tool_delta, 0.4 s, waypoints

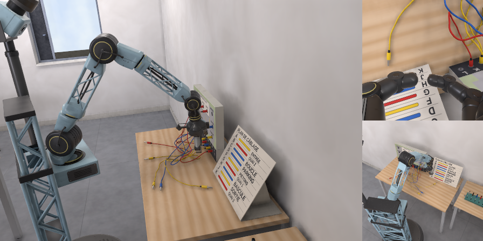R 48 710 1381, 9 99 14, 13 -15 98, 15, tips 0 -20 158, 30 124 157, 0 18 160, -30 125 157. Base. Camera 888, -3 37 93, 100 7 0

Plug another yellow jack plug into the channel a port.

R487381595500505515501t500500500i500501500m500500499r500500500 B500500500
